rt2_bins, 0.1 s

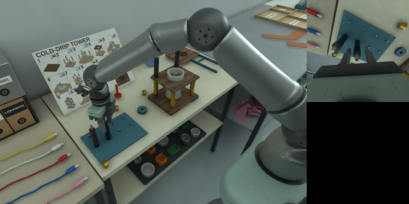R 559 343 92, -1 0 -100, 51 -86 0, 42. Base. Camera 30 561 690, 57 -49 -66, -65 -76 1

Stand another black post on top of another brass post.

0 128 128 128 128 128 128 232 128 128 128
